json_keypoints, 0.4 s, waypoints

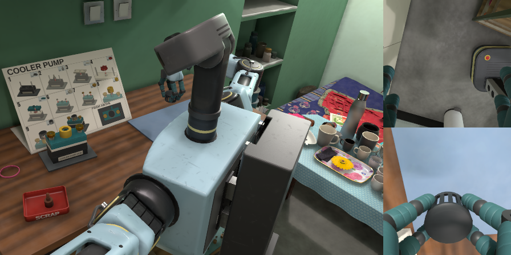R 405 -553 131, 0 -1 -100, -91 42 0, 28, tips 19 -20 130, 19 23 131, -19 23 130, -19 -22 130. L 337 471 221, 0 0 -100, 0 -100 0, 112, tips 19 66 131, 19 -66 131, -19 -66 131, -19 66 131. Base. Camera -160 576 811, 32 -78 -55, -89 -44 11
{"right": {"points": [405.6, -551.1, 251.1, 427.1, -562.7, 131.2, 383.8, -542.7, 131.0], "thumb": [18.8, -20.4, 130.4], "index": [18.6, 23.5, 130.8], "middle": [-18.6, 23.3, 130.4], "ring": [-18.6, -21.6, 130.3]}, "left": {"points": [337.6, 470.5, 341.1, 337.3, 404.7, 221.1, 337.4, 536.4, 221.1], "thumb": [18.6, 66.1, 131.0], "index": [18.6, -66.1, 131.0], "middle": [-18.6, -66.1, 131.0], "ring": [-18.6, 66.1, 131.0]}, "base": [0.0, 0.0, 0.000]}

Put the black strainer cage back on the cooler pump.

{"right": {"points": [480.8, -390.2, 283.2, 495.9, -397.7, 163.3, 466.1, -383.0, 163.2], "thumb": [18.2, -3.7, 124.3], "index": [18.6, -1.9, 120.6], "middle": [-18.6, -1.2, 121.4], "ring": [-18.6, 1.4, 121.3]}, "left": {"points": [337.5, 471.1, 341.1, 337.2, 405.0, 221.2, 337.4, 536.7, 220.9]}, "base": [0.1, 0.0, 0.000]}
